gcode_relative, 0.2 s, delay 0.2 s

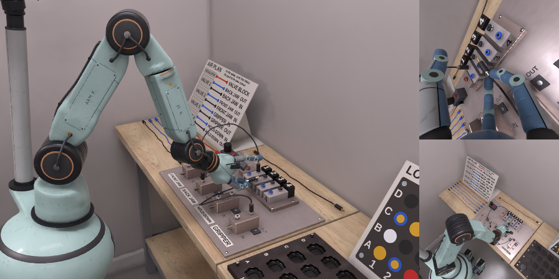R 452 -182 71, 76 -7 -64, -64 6 -77, 55, tips 0 -86 146, 9 5 147, -9 4 147. Camera -279 -1015 755, 53 73 -44, 81 -59 -2

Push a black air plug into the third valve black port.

G91 G1 X1.9 Y-0.2 Z6.3 A0.0 B0.0 C0.0 S52.9
